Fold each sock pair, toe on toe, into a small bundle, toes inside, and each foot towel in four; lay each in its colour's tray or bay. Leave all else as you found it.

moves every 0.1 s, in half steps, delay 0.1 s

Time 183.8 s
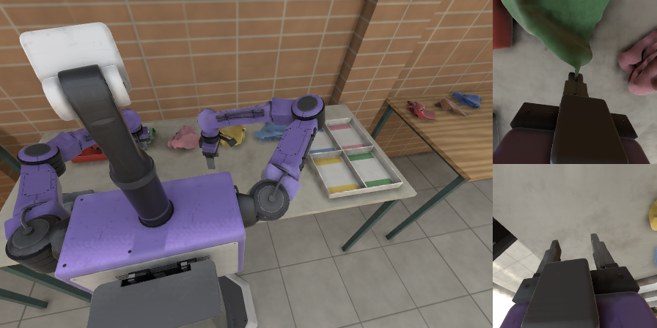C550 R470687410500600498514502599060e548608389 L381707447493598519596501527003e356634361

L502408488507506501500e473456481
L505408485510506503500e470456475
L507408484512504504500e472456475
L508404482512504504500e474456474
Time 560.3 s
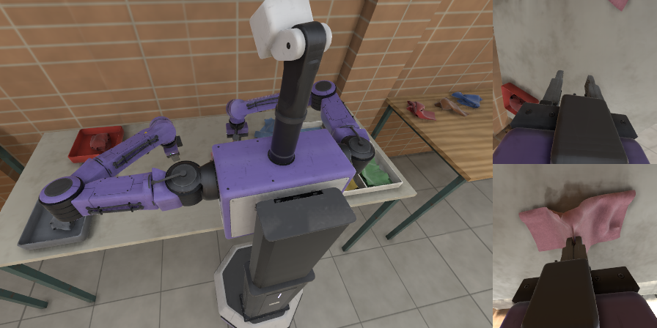C550 R494699446498600499599502515005e575624441 L427690422493593535532535412044e391631329

R501422502e508458494
R501420502e506458493
R500422500e503458492
R500422500e501458491
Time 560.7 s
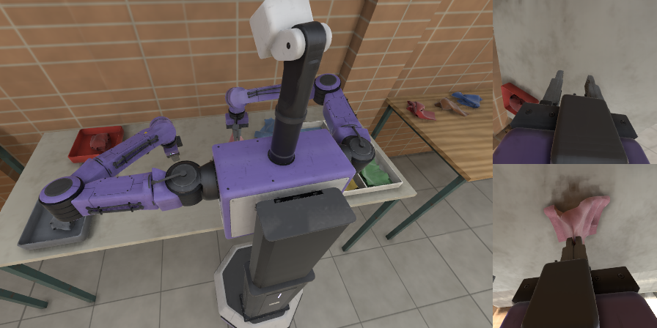C550 R494685447498600499599502515005e576617440 L427690422493593535532535412044e391632329

R499422498e503458490
R501428497e503462490
R501436497e503466490
R500446500e501472491
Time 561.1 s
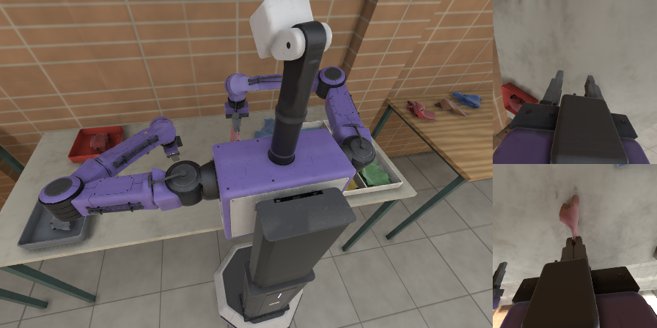C550 R493672446498600499599502515005e577610438 L427690422493593535532535412044e391631329

R500454500e499478492
R500466500
R502478499
hold
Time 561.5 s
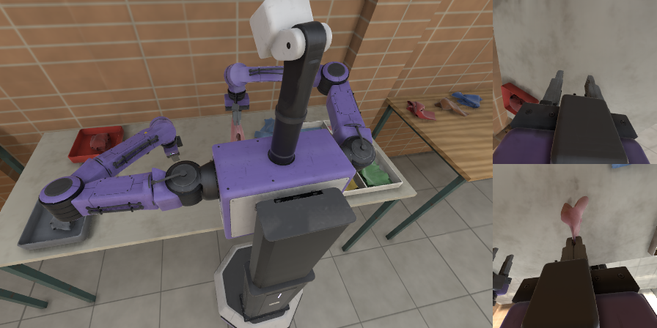C550 R494663446499600499599502515005e577606437 L427690422493593535532535412044e391632329

hold
hold
hold
hold
